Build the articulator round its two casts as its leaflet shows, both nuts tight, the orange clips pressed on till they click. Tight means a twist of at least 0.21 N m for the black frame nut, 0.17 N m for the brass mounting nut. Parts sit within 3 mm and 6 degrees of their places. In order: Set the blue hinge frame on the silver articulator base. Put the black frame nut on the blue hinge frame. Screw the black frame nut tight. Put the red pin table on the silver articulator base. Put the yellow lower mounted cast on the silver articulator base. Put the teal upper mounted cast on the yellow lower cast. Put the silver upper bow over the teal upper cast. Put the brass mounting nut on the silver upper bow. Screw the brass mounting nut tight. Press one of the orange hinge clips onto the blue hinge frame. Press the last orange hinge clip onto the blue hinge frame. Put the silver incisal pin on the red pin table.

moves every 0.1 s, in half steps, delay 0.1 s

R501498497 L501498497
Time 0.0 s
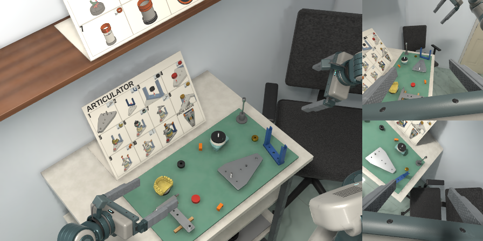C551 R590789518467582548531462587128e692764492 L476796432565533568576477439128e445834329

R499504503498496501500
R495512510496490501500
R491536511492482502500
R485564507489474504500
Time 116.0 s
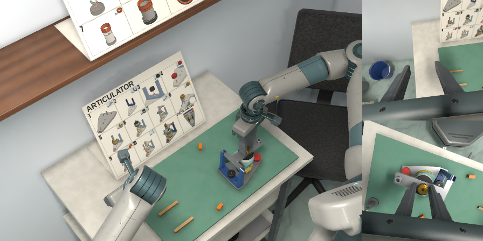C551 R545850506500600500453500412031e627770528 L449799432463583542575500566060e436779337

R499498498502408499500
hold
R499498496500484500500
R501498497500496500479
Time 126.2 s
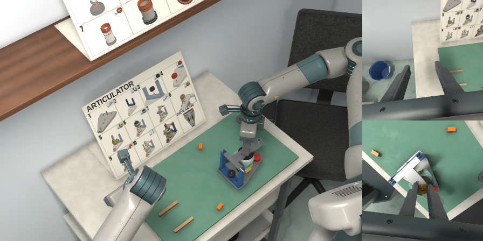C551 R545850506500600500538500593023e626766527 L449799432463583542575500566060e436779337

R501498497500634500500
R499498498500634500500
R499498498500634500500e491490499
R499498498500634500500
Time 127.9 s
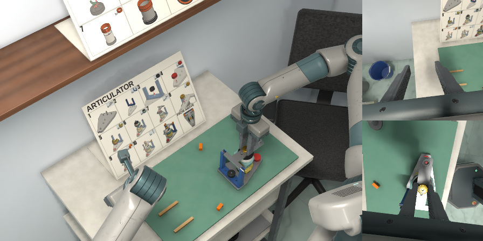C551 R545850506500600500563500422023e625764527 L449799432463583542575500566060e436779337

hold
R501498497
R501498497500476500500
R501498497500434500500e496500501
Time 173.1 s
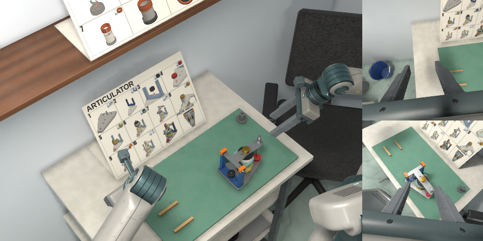C551 R563813502444583506510500599060e678791508 L449799432463583542575500566060e436779337

hold
hold
hold
hold
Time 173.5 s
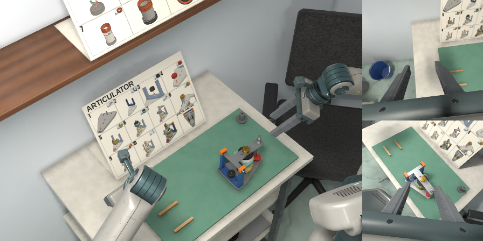C551 R563814502444583506510500599060e678792508 L449799432463583542575500566060e436779337

hold
hold
hold
hold
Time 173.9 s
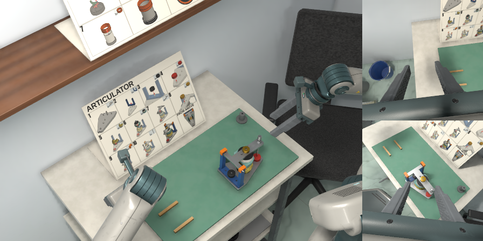C551 R563814502444583506510500599060e678792508 L449799432463583542575500566060e436779337

done
